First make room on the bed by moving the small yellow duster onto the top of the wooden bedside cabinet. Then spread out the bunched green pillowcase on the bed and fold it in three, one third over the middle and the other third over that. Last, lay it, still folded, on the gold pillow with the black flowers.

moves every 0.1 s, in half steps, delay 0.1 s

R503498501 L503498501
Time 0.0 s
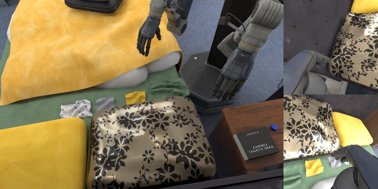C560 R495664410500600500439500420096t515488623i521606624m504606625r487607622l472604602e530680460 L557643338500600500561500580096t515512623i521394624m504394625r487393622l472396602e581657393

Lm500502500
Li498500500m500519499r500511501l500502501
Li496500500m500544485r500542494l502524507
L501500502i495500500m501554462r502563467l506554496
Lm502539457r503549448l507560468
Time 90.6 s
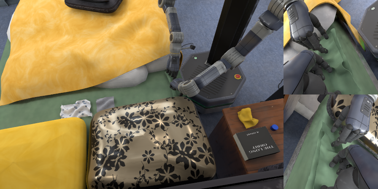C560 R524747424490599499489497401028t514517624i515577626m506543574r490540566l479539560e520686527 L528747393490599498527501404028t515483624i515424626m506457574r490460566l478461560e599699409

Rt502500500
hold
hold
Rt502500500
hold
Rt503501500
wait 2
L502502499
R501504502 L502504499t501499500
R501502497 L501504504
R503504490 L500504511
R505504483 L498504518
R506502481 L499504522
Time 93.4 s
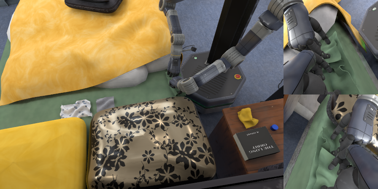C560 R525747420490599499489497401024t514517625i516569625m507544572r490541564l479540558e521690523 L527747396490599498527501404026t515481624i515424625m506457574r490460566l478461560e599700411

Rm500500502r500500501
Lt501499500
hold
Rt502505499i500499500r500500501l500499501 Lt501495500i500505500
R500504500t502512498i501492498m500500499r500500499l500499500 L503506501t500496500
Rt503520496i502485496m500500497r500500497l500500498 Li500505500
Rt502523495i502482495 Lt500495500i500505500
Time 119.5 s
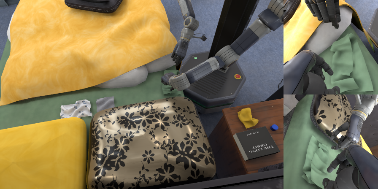C560 R529729433465593488476479405005t515532624i515562626m506543574r490540566l478539560e543681542 L517733395489599498527501404014t515473624i515432625m506457574r490460566l478461560e590693407

L506494500t501495499i501506499m500500499r500500499l500500499
Lt500503501i500498501m500499500r500500501l500500501
Lt500496499i500504499m500500499r500500499l500500499
Lt500502501i499498501m500500501r500500501l500500501
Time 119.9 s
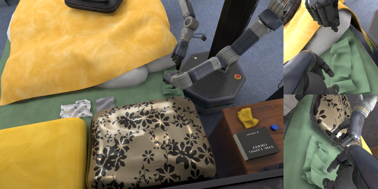C560 R529729433465593488476479405005t515532624i515562626m506543574r490540566l478539560e543681542 L518732395490599499527501404009t515470624i516436625m506457573r490460565l479461559e590693407

Li499498500
hold
Lt500501500i500499500l501500500
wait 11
R502498499500502500500 Lt500499500i500501500
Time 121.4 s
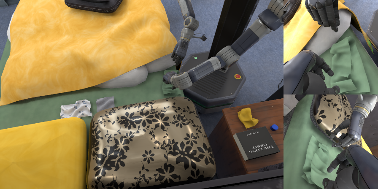C560 R529729433465593488476479405005t515532624i515562626m506543574r490540566l478539560e543681542 L518732395490599499527501404012t515473624i515434625m507457574r490460567l479461560e590693407

R500500500499506498500 L502500499t500496499i500504499m500500499r500500499l500500499
R499502498501510496500 L499502498500498500500t501492498i501508498m500500497r500500497l500500498
R499506496501518491500 L499506498500494500500t500498500i500502500m499500500r500500499l500500499
R498510494500524489500 L499510498500492500500t500495499i500505499m500500499r500500499l500500499
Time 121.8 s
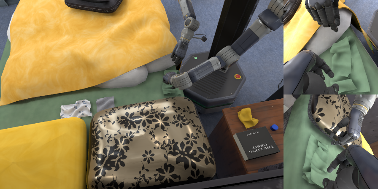C560 R529730433467594492468480407005t515532624i515562626m506543574r490540566l478539560e546684540 L518733394490599498529501404004t516467623i516439624m506457573r490460565l479461558e590694407

R498510494500528487500 L499512496498492501500t499503501i499498501m500500502r500500501l500500501
R496510495502530487500 L499512496498492501500t500495499i501505499m500500499r500499500l500499500
R496512495501532485500 L497512497500490500500t500501501i500500501m500500501r500500501l500500501
R496512495501532485500 L497510497500490500500t500498500i500502500
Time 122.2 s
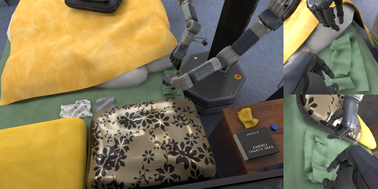C560 R528733432477597498446485417005t515532624i515562626m506543574r490540566l478539560e552690533 L517736393490599497536501407001t515465623i516441625m506457573r490460565l478461559e591694408

R498510494502530487500 L499510496498490501500t501492498i501508498m500500498r500500498l501500499
R495510493502530487500 L499512496498490501500t500501500i499500500m500500501r500500501l501500500
R495512493501530485500 L497512499500492500500t500497499i500503499m500499500r500499500
R496514495501530485500 L497512499500492500500t499502502i499497502m500500502r500500501l500500501
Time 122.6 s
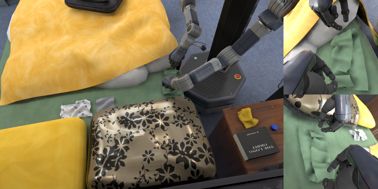C560 R528736431488599503427493432005t515532624i515562626m506543574r490540566l478539560e556697525 L516738393491599496542500409000t516463623i516444624m506457574r490460566l479461559e592695408

R497516497500526489500 L499514496500492500500t500498500i500502500m499500500
R497518499501522491500 L499516498500494500500t501490497i502511496m500500497r500500498l500500498
R500522500502514493500 L499518498498496501500t500501500i500499500m500500501r500500501l500500501
R500526500501506497500 L500520500m500500501r500500501l500500501
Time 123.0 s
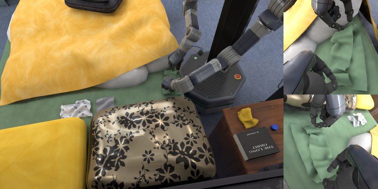C560 R527739430496600505417499445005t515532624i515562626m506543574r490540566l478539560e558699521 L516742392491600496546500411000t516460623i517448624m506456572r490460565l479461558e593696409

R500528500 L501522502t499504502m500500502
R501528502 L502520499
R501522502 L502514499
R501514502 L501510502
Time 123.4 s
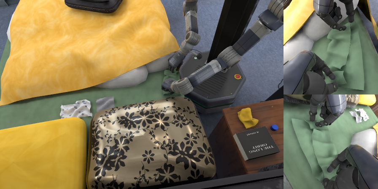C560 R527746430496600506416500446005t515532624i515562626m506543574r490540566l478539560e558699521 L516747392491599495546500411000t515464625i516443625m506456574r490460566l479461560e594696409

hold
hold
L502502499
Li499498501
Lt500499499
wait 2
Ri500500499
